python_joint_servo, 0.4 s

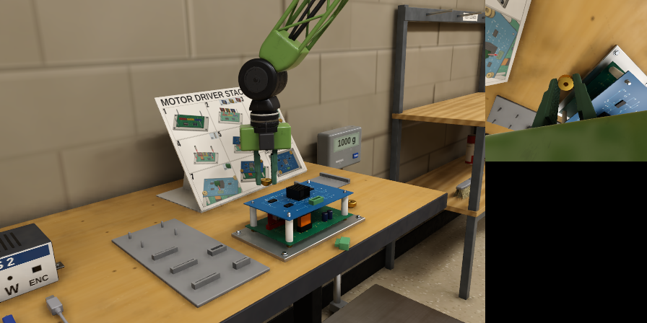R joints -1 53 87 0 40 -115, 972 23 864, 1 0 -100, -90 -44 -1, 24. Torso joints 662. Base. Camera 649 840 1157, 41 -88 -26, -91 -41 -5
arm.servo_j([-0.025, 0.917, 1.517, 0.001, 0.699, -2.001])
arm.gripper.move(0.024)
torso.move(0.662)
base.move(0.000, 0.000, 0.000)

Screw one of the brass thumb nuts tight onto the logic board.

arm.servo_j([-0.007, 0.798, 1.699, 0.001, 0.645, -2.540])
arm.gripper.move(0.000)
